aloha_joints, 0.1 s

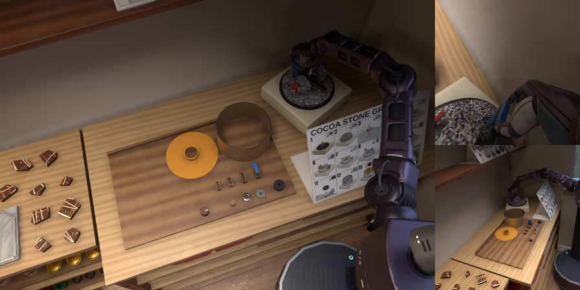R joints 48 107 -73 61 114 -37 -3, 261 -734 156, 1 -1 -100, 70 -71 1, 20, tips 12 17 104, 13 62 105, 6 38 52, -8 35 47, -18 35 43. Torso joints 632. Base. Camera 403 150 1156, 11 -46 -88, -99 -10 -7
[0.839, 1.866, -1.283, 1.068, 1.987, -0.651, -0.048, 0.25, 0.012, 0.017, 0.104, 0.013, 0.062, 0.105, 0.006, 0.038, 0.052, -0.008, 0.035, 0.047, -0.018, 0.035, 0.043, 0.632, 0.000, 0.000, 0.000]

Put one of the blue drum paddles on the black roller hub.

[0.839, 1.866, -1.283, 1.068, 1.987, -0.651, -0.047, 0.07, 0.012, 0.022, 0.103, 0.013, 0.057, 0.104, 0.006, 0.038, 0.052, -0.008, 0.035, 0.047, -0.018, 0.035, 0.043, 0.632, 0.000, 0.000, 0.000]
